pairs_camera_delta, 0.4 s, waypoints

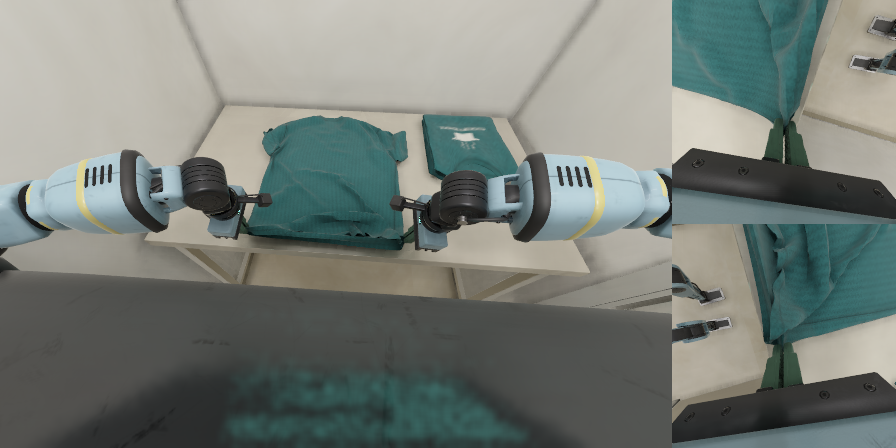R 185 34 564, -12 37 92, 7 -92 38, 2. L -241 10 580, -7 37 92, -7 92 -38, 5. Base. Camera 1371, 0 -53 -85

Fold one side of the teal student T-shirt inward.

R: position x=-1 y=+27 z=+9 rotation rx=-3.7 ry=+0.6 rz=-0.4 grip=-2 | L: position x=-2 y=+28 z=+8 rotation rx=-3.4 ry=+0.6 rz=-0.3 grip=+2
